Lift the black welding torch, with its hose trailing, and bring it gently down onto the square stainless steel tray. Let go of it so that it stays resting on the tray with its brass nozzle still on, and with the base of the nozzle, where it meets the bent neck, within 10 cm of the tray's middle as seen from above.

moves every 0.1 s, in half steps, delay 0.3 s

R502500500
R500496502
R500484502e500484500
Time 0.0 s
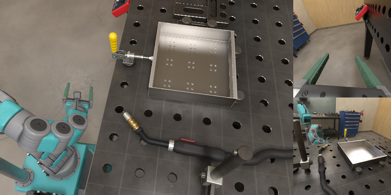C561 R440721384488538592596529500080e397668331

R500468500e502466500
R502456500e500456500
R502448500e498456502
R502450500e498458502
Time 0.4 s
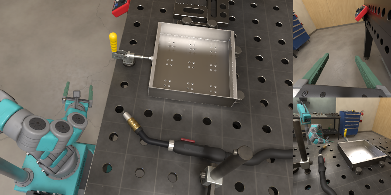C561 R440718384488538592596529500080e396666331

R502456500e500460500
R502462500e500460498
R502462500e500460500
R502460502e500460500
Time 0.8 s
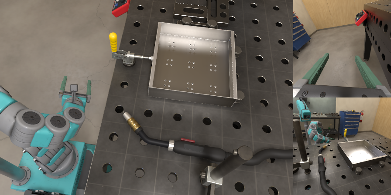C561 R440707384488538592596529500080e396657332

R502460502e500460500
R502464500e502460498
R502472500e504462496
R500484500e504476496
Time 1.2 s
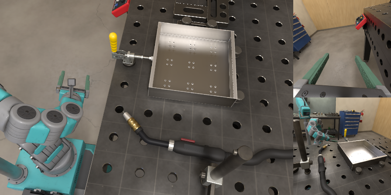C561 R440698384488538592596529500080e396648332

hold
hold
hold
hold
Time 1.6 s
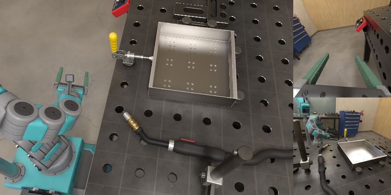C561 R440694384488538592596529500080e397641331

R513504513487494487482e503492528
R525508524475488474500e501486546
R525510528470482467500
R522510520470472461500
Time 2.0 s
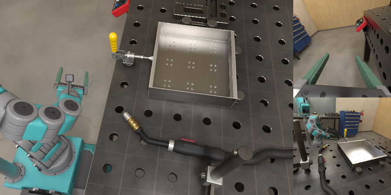C561 R441694384488539591596528500080e397641331

R517510510472462459500e507482509
R510510503479452458500e518480478
R508510497488444461500e533480474
R511506493496438462500e549484489
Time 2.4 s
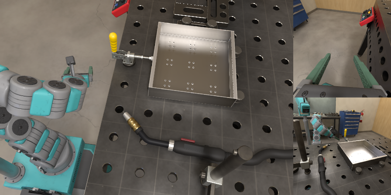C561 R445696389486562577599504515066e398637340

R511502493504432463500e558486496
R515490492512430465500e563486489
R517478492520432466500e561486469
R519466490529440467500e556490436
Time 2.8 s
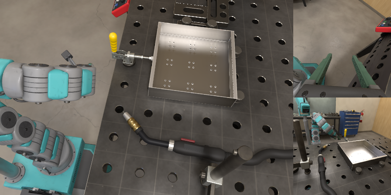C561 R446698388474573563580479556062e405633337

R521458490533448466500e550494424
R529448493534450460500
R542440498535450450500
R548434495530454441500
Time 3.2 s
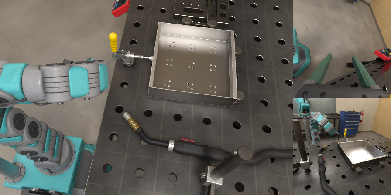C561 R450692386464571560537451579062e419630330

R543432491521462435500
R544438481511468434500
R549450467501472434500
R555464454493474436500
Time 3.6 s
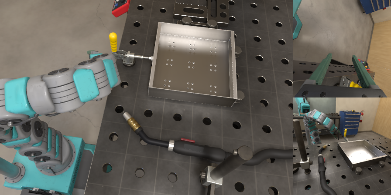C561 R459678384469571563484430570062e427629317

R559474446488474439500
R564484439482474442500
R569488434478472442500
R575490430474472444500
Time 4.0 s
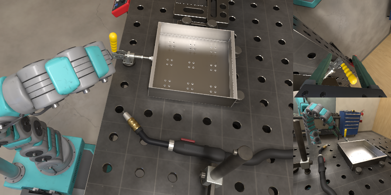C561 R470669376492581558439449561062e423625313

R579490425470470447500
R582488423466466447500
R586488420462464450500
R588490418459462456500
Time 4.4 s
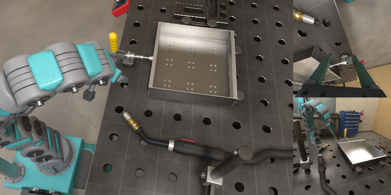C561 R486666361516588545414490550062e421623312

R588490420454458461500
R588490422450454463500
R585486425448452467500
R577488428447452471500e528500517
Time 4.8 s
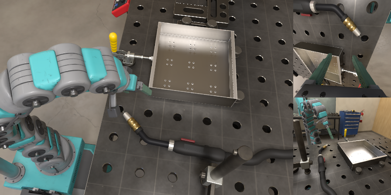C561 R504664343535589528407531519062e424623311

R571492432443450476500
R564496437442446480500
R556500444442442484500
R549502449440438488500
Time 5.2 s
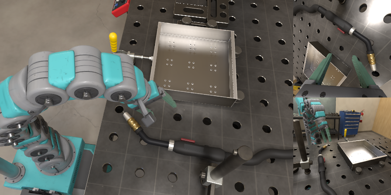C561 R522661327548587510418548470062e432623313

R542506455441438492500
R533510466443436498500
R526512477444436504500
R515510488462456504500
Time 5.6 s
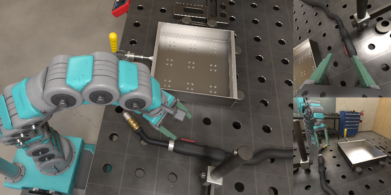C561 R534662315554584496448530420062e439625313

R504504498484482502500
hold
hold
hold
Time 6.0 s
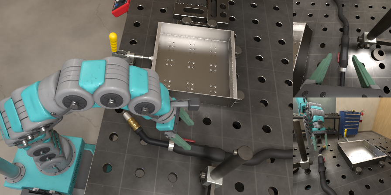C561 R538665310555583490482501402062e443627313

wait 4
R518520496
R537542490500502500500
R547558485
R548562483500502500500
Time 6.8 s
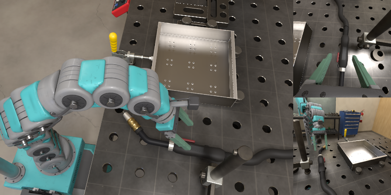C561 R538665310555583490482500402062e443627313

R545554485
R537544490
R527534493
R519530494
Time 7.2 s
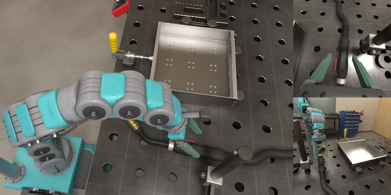C561 R547676307554583489481500402062e450631311

R514526497
R512520499
R508510501
R502502502
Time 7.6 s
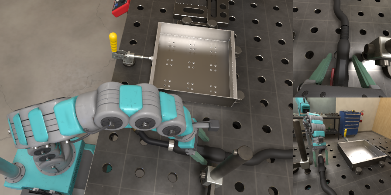C561 R554685305554583489481500402062e456635309

R498498502500500498460
R498498502500500500460
R498498502500500500460
hold
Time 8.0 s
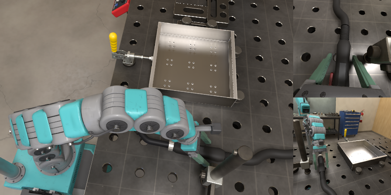C561 R556688305554583489481500402062e458636308

hold
R498498500500500500460
R498498502500500500460
R498500502500500500490
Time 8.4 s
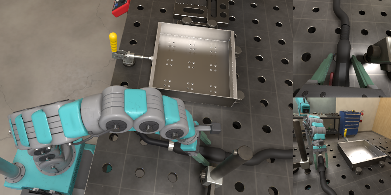C561 R556688305555583489481500402052e457636308

R498496502500502500490
R498480504500502500490
R499458506500504498500
R501436510500506496500
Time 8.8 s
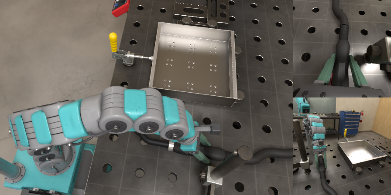C561 R556688304555583489481500402040e457636308

R503420514497510494500
R506424517497512492500
R506438517497512490500
R503464510497508492500
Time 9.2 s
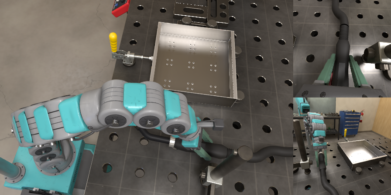C561 R556681306554583488478501402040e458634311

hold
hold
R496494498
hold
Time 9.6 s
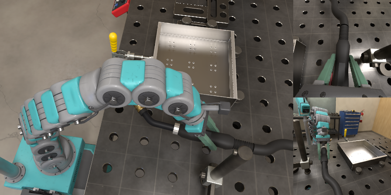C561 R558669309556581483472499404040e461631320

hold
hold
hold
hold
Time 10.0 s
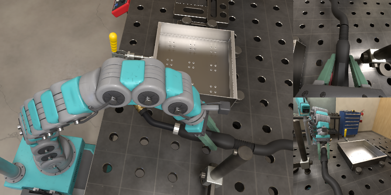C561 R558669309556581483472499404040e461631320

hold
hold
R509480527502512496500
R522468556503520494500
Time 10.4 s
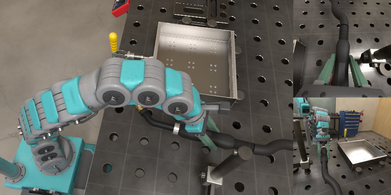C561 R558669309556581483472499404040e461631320

R534468579501524492500
R539468586501524490500
R540474590501522488500
R540480588499522486500
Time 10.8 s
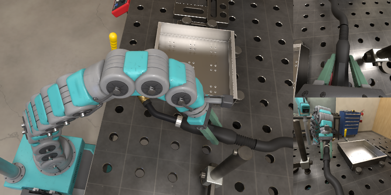C561 R560666314555581480465501406040e465632327

R534486591496522484500
R534494591494518483500e533540585
R525502582490512485500
R518510571489508489500
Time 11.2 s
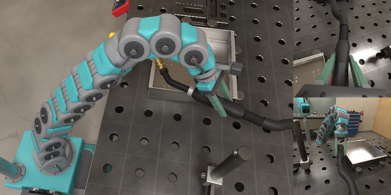C561 R568662333555579471449504414040e479638350

R508514557489504491500
R506518538489504493500
R498514520
R497516512498502498500
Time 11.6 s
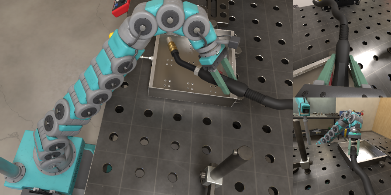C561 R574664352558572461441504419040e486648368

R496514502
R496508498
R496506496502500496500
R496504496
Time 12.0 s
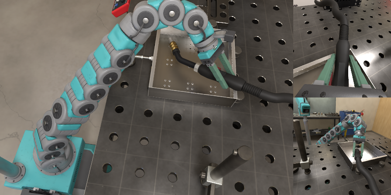C561 R576669358558568456439500420040e484649373

R496500498502500498500
hold
hold
R498494500500500500500
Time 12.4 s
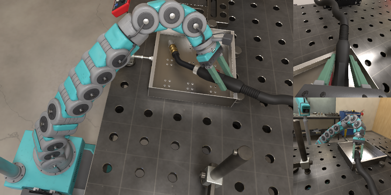C561 R575672358559568456440501420040e481646371

hold
hold
hold
R500498496500500496516
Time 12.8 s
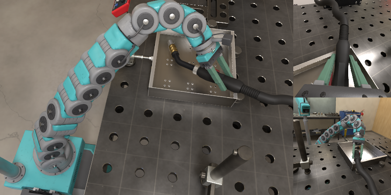C561 R575672358559568457440501420040e481646371

hold
R498498498
R498498498
hold
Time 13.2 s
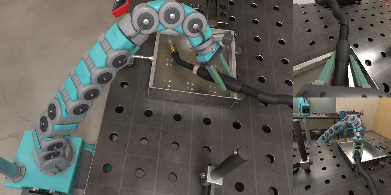C561 R575672358559568457440501420040e481646370

hold
hold
R490488505
R477476514498502498500
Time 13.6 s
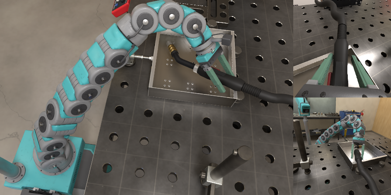C561 R575672358560568457440501420056e480646370

R464460522498502496500
R452448521498500496500
R445440516496500496500
R443438512496500496500
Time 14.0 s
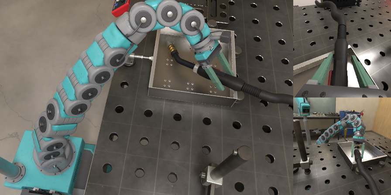C561 R573670360560567456440501420056e479645372

R451446509498500496500
R460456504498502498500
R476474503
hold
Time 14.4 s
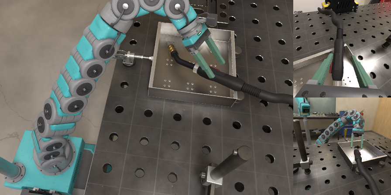C561 R563657364562564454440501420056e470642375

hold
R498496496500500498500
hold
R496496498
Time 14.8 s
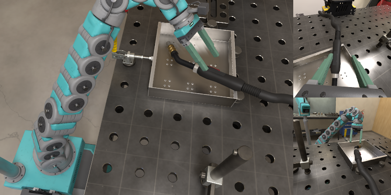C561 R557652365562563453440501420056e468641377

hold
hold
hold
hold
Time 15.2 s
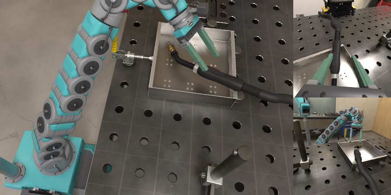C561 R557651365563562453440501420056e468640377

hold
hold
hold
hold
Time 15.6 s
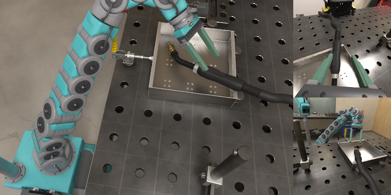C561 R557651365563562453440501420056e468641377

hold
hold
hold
